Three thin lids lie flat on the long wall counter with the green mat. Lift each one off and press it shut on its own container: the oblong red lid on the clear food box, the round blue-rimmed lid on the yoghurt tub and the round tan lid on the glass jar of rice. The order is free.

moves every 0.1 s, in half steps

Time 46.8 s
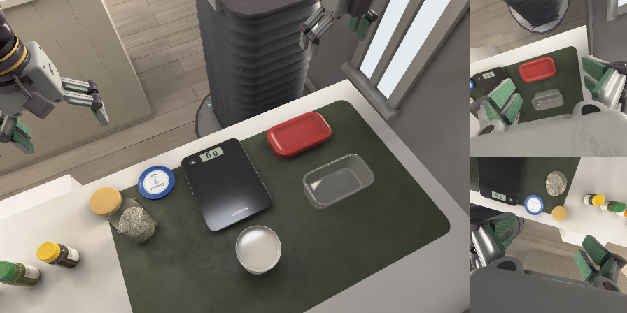C561 R424601322500600501410500457112e375569406 L547611382500600500590500544112e629568438

R500498504 L502498504
L501502502500496500500
L499508498500490500500
L496516495500480500500
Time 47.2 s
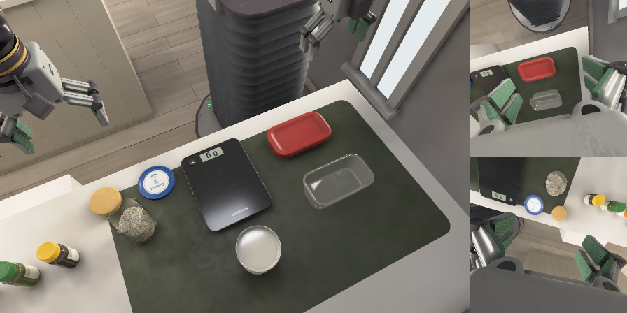C561 R424601322500600501410501457112e375569406 L547613381500600500587500549112e629568438

R500496506 L492524492500472500500
L494528490500468500500
L493528488498466501500
L493530488498464501500
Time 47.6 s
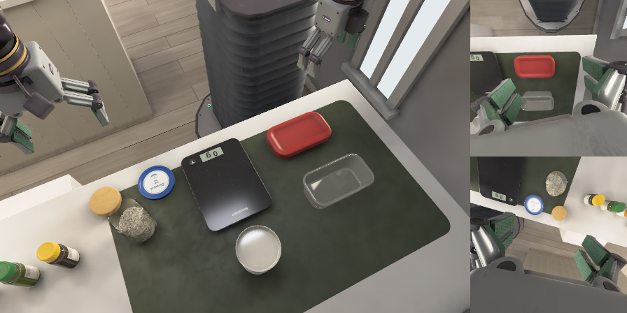C561 R424601322500600501410501457112e375569406 L545619378500600500573500569112e627570436

L493530488500464500500
L493532488500464500500
L493532488498464501500
L491530489498466501500
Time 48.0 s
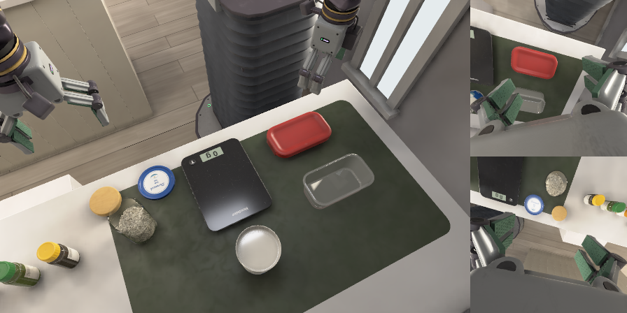C561 R424601322500600501410501457112e375569406 L544626375500600500554500584112e625573434

L492530490500466500500
L494530490500466500500
L493530488498464501500
L493530488498464501500
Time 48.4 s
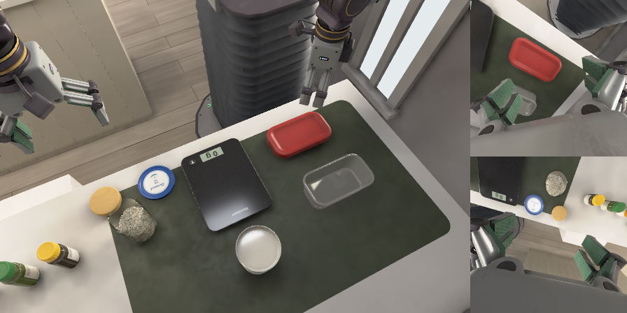C561 R424601322500600501410500457112e375569406 L542634372500600500526500597112e623575431

L493530488500464500500
L493530488500466500500
L493530488498466501500
L493530488498464501500
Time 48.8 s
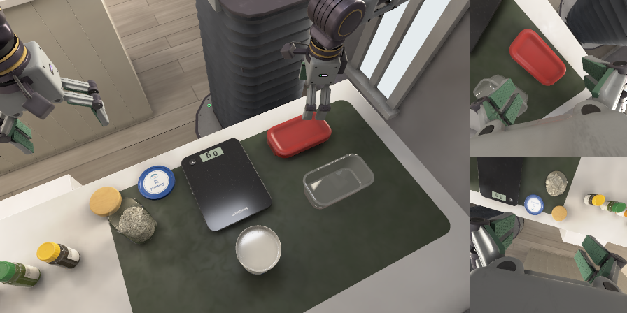C561 R424601322500600501410501457112e375569406 L540642368500600500499500600112e620579429

L493530488498464501500
L491532489500466500500
L493530488500466500500
L493530488498466501500
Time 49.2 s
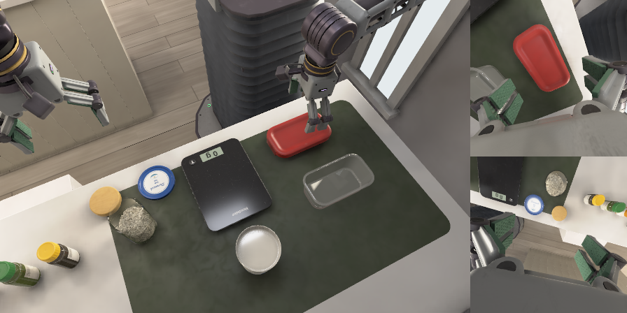C561 R424601322500600501410501457112e375569406 L538649365500600500472500596112e617582427

L494532490498468501500e485512491
L495534493500474500500e483512490
L498532496500484500500
L498522501498492501500
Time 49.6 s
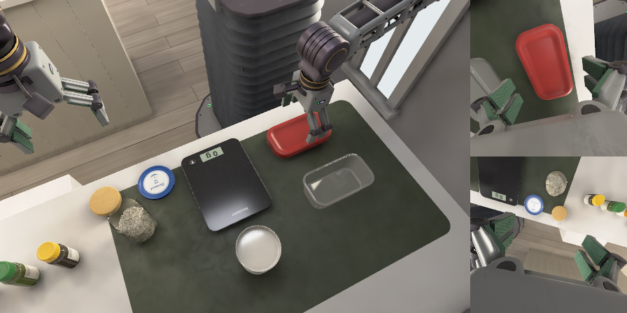C561 R424601322500600501410501457112e375569406 L537657363500600501457500590112e615585425

L501508502498498501500
hold
hold
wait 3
L500496506
